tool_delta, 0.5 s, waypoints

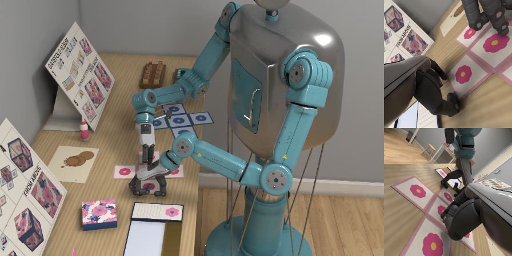R -114 1027 1378, 1 96 -27, 6 -27 -96, 0, tips 21 44 80, 17 47 124, 6 44 75. L -106 1044 1235, -3 99 -11, 100 4 6, 22, tips 15 -22 106, 17 -73 107, 6 -44 74. Base. Camera 1040, 2 54 84, 100 -3 0

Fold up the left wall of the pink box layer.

R501497505501500500500t500501501i499501500m500500500 L511499467500501500501t504501500i500500500m500500499 B500500500
